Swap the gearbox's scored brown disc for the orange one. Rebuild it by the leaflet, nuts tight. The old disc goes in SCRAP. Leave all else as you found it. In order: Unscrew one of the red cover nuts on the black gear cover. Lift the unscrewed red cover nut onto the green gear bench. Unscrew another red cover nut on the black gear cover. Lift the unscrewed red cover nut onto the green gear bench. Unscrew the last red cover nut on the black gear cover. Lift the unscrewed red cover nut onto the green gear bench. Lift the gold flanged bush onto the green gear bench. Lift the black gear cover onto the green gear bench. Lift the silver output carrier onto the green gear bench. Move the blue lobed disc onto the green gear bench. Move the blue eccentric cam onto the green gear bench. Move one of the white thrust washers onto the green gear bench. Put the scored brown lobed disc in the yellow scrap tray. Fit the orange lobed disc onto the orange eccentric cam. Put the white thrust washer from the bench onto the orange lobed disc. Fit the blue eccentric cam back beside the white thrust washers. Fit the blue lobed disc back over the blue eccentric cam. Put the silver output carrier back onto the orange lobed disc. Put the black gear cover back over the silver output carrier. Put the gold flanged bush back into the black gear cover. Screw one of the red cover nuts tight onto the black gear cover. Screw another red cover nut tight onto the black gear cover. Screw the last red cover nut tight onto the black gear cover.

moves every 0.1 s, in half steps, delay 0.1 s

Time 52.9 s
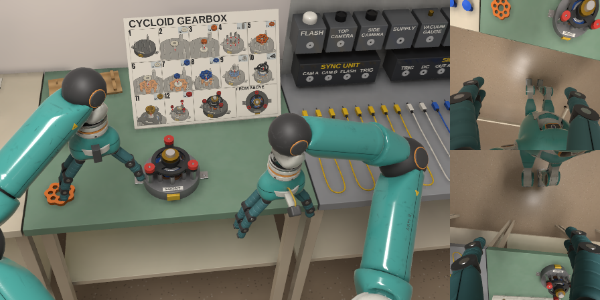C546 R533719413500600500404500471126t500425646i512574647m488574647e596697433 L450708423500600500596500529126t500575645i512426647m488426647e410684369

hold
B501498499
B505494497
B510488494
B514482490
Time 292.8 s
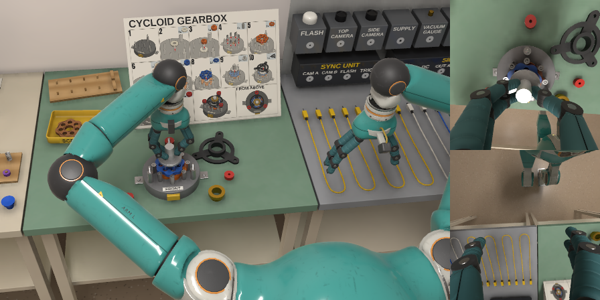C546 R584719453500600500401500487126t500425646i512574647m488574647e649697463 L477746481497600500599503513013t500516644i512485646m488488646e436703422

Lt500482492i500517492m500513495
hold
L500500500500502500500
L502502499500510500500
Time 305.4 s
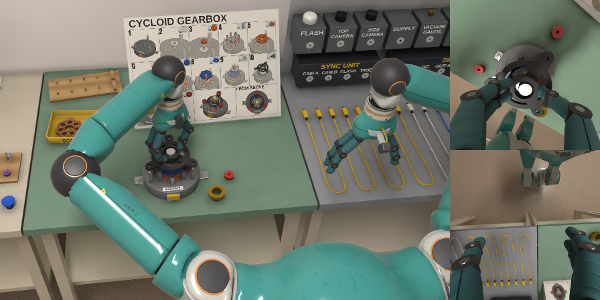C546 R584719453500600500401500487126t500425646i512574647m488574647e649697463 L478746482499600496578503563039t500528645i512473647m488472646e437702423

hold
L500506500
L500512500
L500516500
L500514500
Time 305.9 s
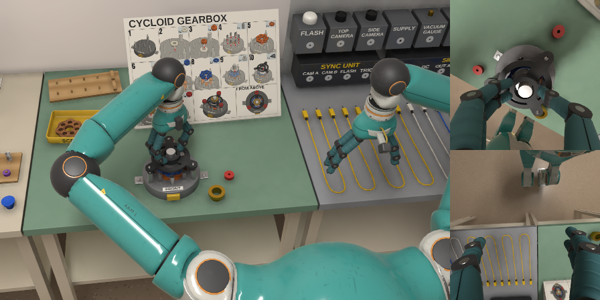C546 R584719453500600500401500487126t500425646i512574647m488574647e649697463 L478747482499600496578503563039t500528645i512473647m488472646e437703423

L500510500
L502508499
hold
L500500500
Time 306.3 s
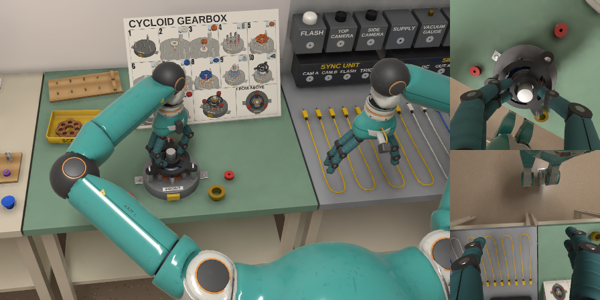C546 R584719453500600500401500487126t500425646i512574647m488574647e649697463 L478750482499600496578503563039t500528645i512473647m488472646e436703423

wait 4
L502502499
hold
hold
Lt500487496i500511497m500511497
L500500500t500499500i500501500m500501500
L500498500t500501500i500499500m500499500
Lt500503500i500497500m500497500
L502496499t500503500i500496500m500496500
L502490499t500506500i500493500m500494500
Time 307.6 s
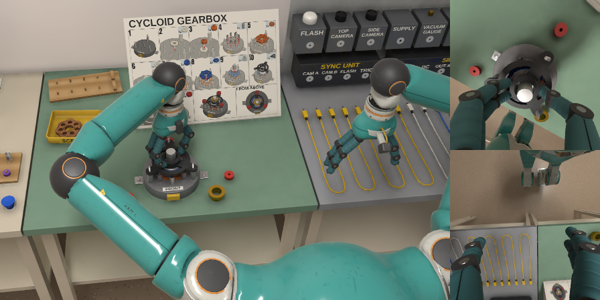C546 R584719453500600500401500487126t500425646i512574647m488574647e649697463 L478750482499600496578503563044t500531645i512470647m488470647e437703423

L502466499
L507446495500496500500i500496500
L540452481500480500500e514474503
L574472465502460499500e517472504
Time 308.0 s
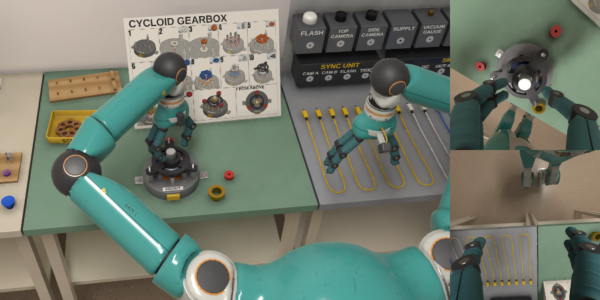C546 R584719453500600500401500487126t500425646i512574647m488574647e649697463 L480741481499600497576503565055t500536645i512464647m488465647e438701423

L592488456504440500500
L594502454502426499500
L584526457502424499500
L568550465502434499500
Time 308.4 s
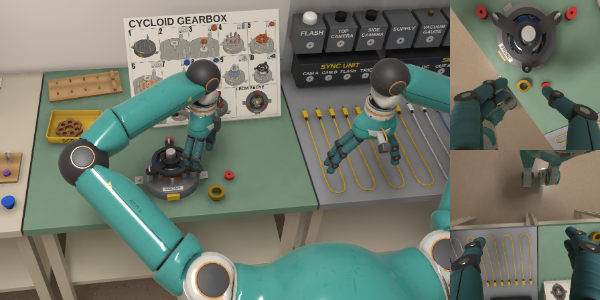C546 R584719453500600500401500487126t500425646i512574647m488574647e649698463 L499740471500600499538501593055t500537645i512464647m488465647e442696425

L542570480502458499500e504506511
L517578494500480500500e497516510
L504568499499492498500e494520507
L500550500
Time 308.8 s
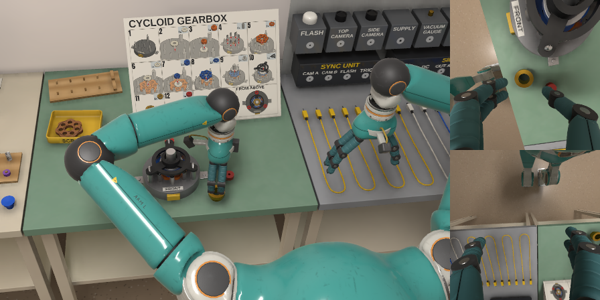C546 R584719453500600500401500487126t500425646i512574647m488574647e649697463 L507755467499600500511500599055t500537645i512464647m488465647e443697428

L498526501
hold
hold
hold
hold
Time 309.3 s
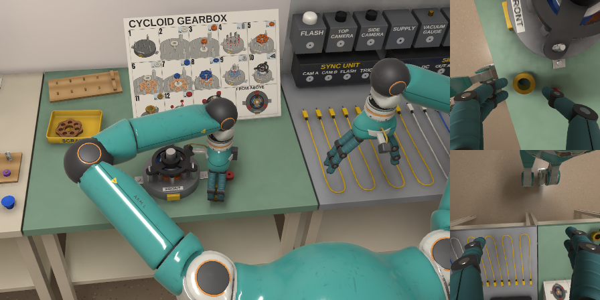C546 R584719453500600500401500487126t500425646i512574647m488574647e649697463 L507760467500600500511500599055t500537645i512464647m488465647e443700429

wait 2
L497512499
L496524500503500501500
L497522499
L500514500500500500500
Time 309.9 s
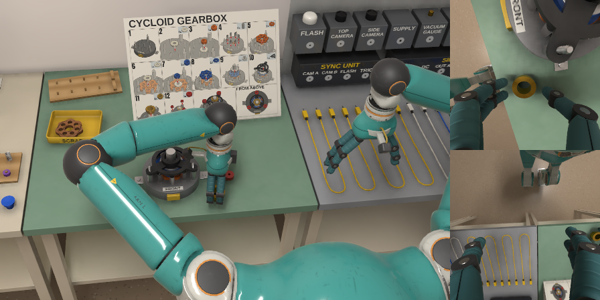C546 R584719453500600500401500487126t500425646i512574647m488574647e649697463 L506763467500600501511499599055t500537645i512464647m488465647e442701429

L500508500
hold
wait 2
Lt500495500i500505500m500505500
hold
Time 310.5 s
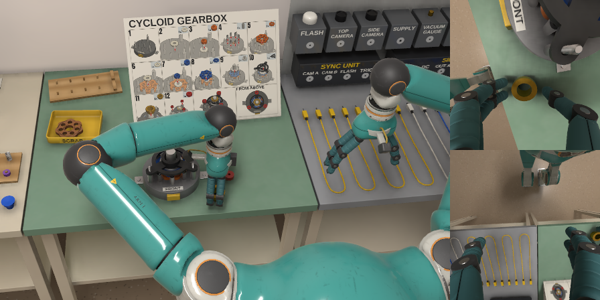C546 R584719453500600500401500487126t500425646i512574647m488574647e649697463 L506765467500600500511500599055t500537645i512464647m488465647e442701429

Li500505500m500505500
Lt500495500i500505500m500505500
Lt500495500i500506500m500505500
Lt500495500m500505500
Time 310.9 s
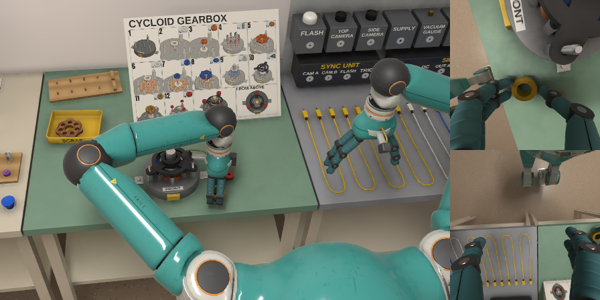C546 R584719453500600500401500487126t500425646i512574647m488574647e649697463 L506765467500600500511500599043t500531645i512470647m488470647e442701429

Lt500495500i500506500m500505500
Lt500495500i500506500m500505500
Lt500501500i500501500m500501500
Lt500490497i500508497m500508498
Lt500478492i500517494m500516495
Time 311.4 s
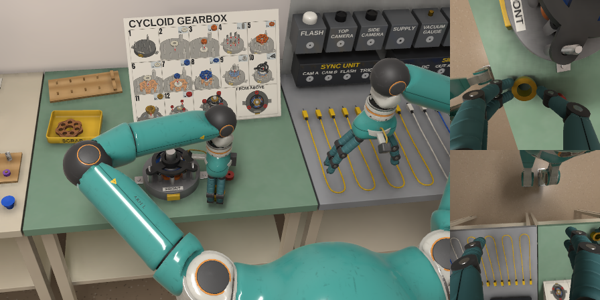C546 R584719453500600500401500487126t500425646i512574647m488574647e649697463 L506765467500600500511500599036t500528646i512474647m488474647e442701429

Lt500469487i500523492m500523492
Lt500471487i500522492
Lt500471487i500524492m500523492
hold
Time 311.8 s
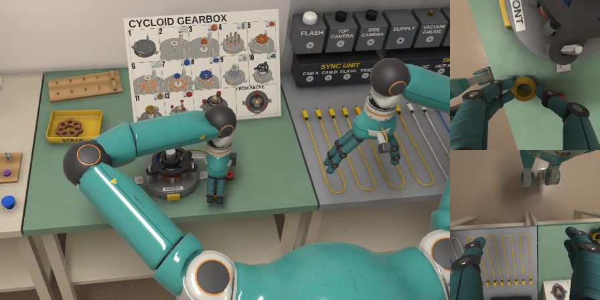C546 R584719453500600500401500487126t500425646i512574647m488574647e649697463 L506765467500600500511500599031t500524645i512476646m488476646e442701429

hold
L500468500
L500434500
L500412500500498500500
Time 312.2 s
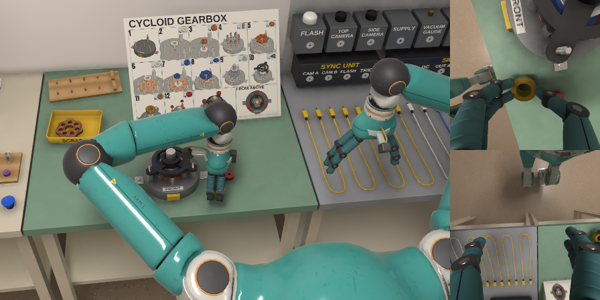C546 R584719453500600500401500487126t500425646i512574647m488574647e649697463 L506760467500600500511500599031t500524645i512475647m488476646e442701429

L494404502500490500500e507464485
L475408512500470500500e503466480
L450422526500450500500e496478478
L427450539499434498500e488494479
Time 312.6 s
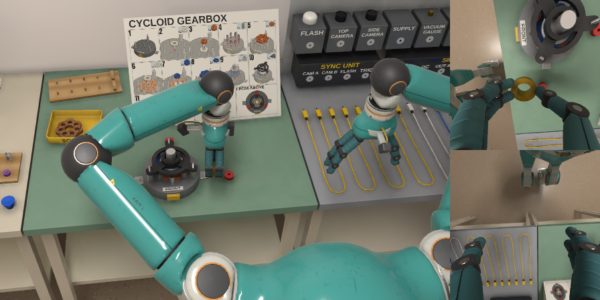C546 R584719453500600500401500487126t500425646i512574647m488574647e649697463 L501738470500600501489499599031t500524645i512475647m488476646e443693424

L411476547499424498500e483504479
L407492548500432500500
L414502544501446502500
L442516528501468502500
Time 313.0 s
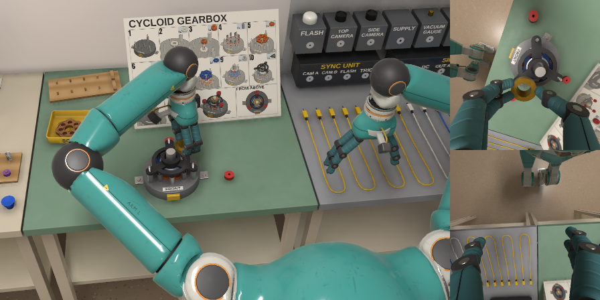C546 R584719453500600500401500487126t500425646i512574647m488574647e649697463 L484735479501600500446500584031t500524645i512476647m488476646e440694421

L472524515501488502500
L490518506
L498506501500500500500
hold
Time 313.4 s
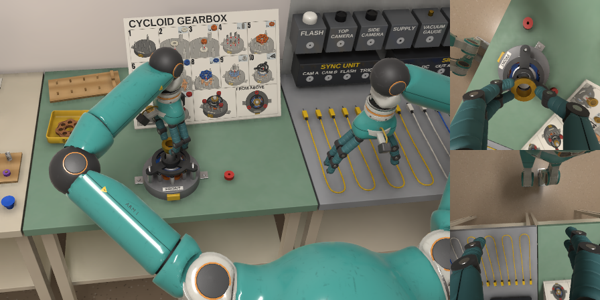C546 R584719453500600500401500487126t500425646i512574647m488574647e649697463 L477739482500600500438500578031t500524645i512476647m488476646e438696420

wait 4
L500502500
hold
L500504500
L500506500
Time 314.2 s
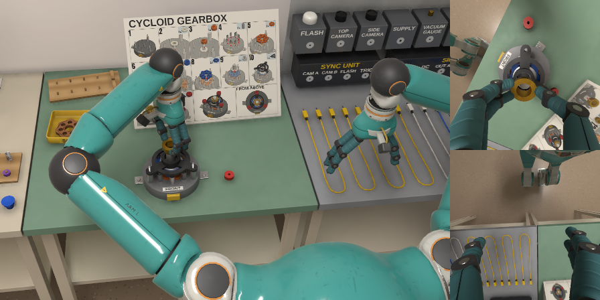C546 R584719453500600500401500487126t500425646i512574647m488574647e649697463 L477739482500600500438500578031t500524645i512476647m488476646e438696420

L500506500
L500504500
L500504500
L500506500
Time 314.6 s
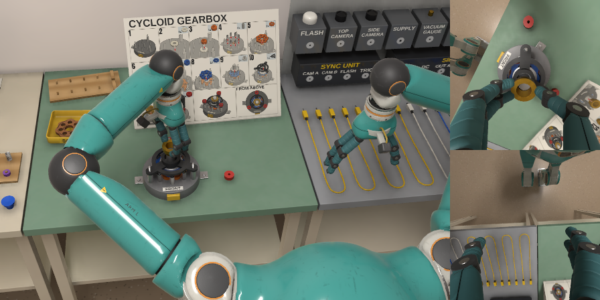C546 R584719453500600500401500487126t500425646i512574647m488574647e649697463 L477741482500600500438500578031t500524645i512476647m488476646e438697420

hold
hold
hold
hold
L499506498
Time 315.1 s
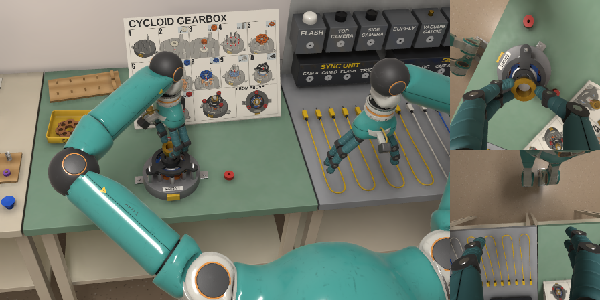C546 R584719453500600500401500487126t500425646i512574647m488574647e649697463 L477741482500600500438500578031t500524645i512476647m488476646e438697420

L499512496
L499512498
L500508500
L500504500
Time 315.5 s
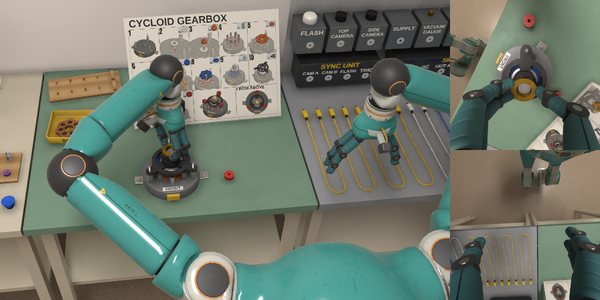C546 R584719453500600500401500487126t500425646i512574647m488574647e649697463 L477744482500600500438500578031t500524645i512476647m488476646e437698420

hold
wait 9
L500500500
L500502500
hold
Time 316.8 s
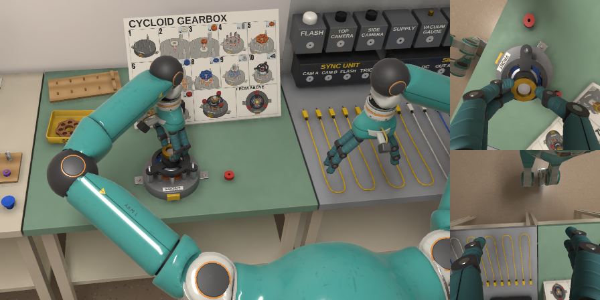C546 R584719453500600500401500487126t500425646i512574647m488574647e649697463 L477744482500600500438500578031t500524645i512476647m488476646e437698420

L497502499
L499502498
L500504500
L500506500
